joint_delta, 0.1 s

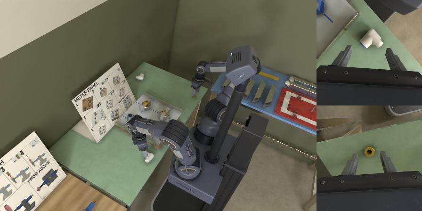R joints -64 -33 -86 121 -58 67 12, 265 -433 42, 0 0 -100, 13 99 0, 50. L joints 26 10 29 122 -17 62 55, 303 206 85, -20 -16 -97, -64 77 0, 78. Torso joints 479. Base. Camera -79 997 1296, 28 -65 -70, -87 -48 10

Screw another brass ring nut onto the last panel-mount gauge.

R467485440514462463525500 B500500500
